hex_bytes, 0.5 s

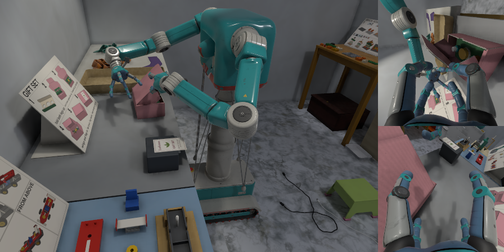R -286 478 1062, 43 52 -74, -90 29 -33, 126, tips 0 -72 123, 73 0 123, 0 73 123, -73 0 123. L -131 416 1012, -40 32 86, 71 70 7, 46, tips 0 30 123, 30 0 123, 0 -30 123, -30 0 123. Base. Camera 1365, 1 54 84, 100 -3 0

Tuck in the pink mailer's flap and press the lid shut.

7AD6FC86480378C68A0008008008008008008008008008008008008008AB8069CA8067F07FCA1C800800800800800800800800800800800800800800800
